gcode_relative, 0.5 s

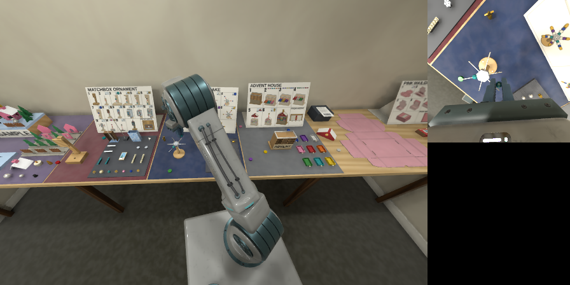R 594 200 141, 0 0 -100, 69 -72 0, 12. Base. Camera 0 134 712, 65 -14 -75, -21 -98 0

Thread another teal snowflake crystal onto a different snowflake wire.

G91 G1 X51.6 Y54.8 Z-29.1 A-0.1 B0.1 C-20.0 S9.6
